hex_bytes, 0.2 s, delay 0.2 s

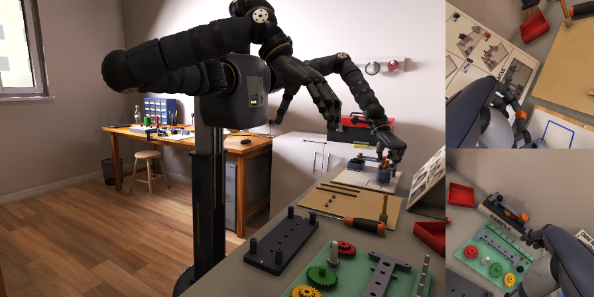R 171 74 575, 0 100 0, 81 0 -59, 96, tips 15 -12 123, 21 106 124, 4 106 125, -13 107 122, -28 104 102. L 608 298 981, 1 100 -4, -25 4 97, 3, tips 18 -33 106, 18 -58 108, 6 -45 63, -10 -43 56, -22 -42 51. Base. Camera 388, 0 22 97, 100 0 0

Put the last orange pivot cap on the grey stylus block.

8008008008008008000008008008008008008008008008008008008008008008006BD8ED825800800800FFF800800800800800800800800800800800800800800800800800800
